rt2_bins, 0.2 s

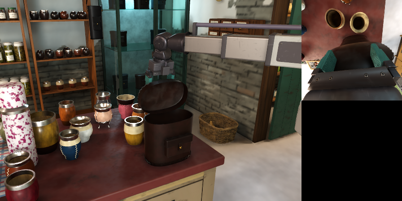R 702 179 320, 18 -5 -98, -26 -97 0, 94. Base. Camera -53 896 616, 70 -62 -34, -66 -75 0

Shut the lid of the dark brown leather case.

0 101 135 131 124 110 128 0 128 128 128
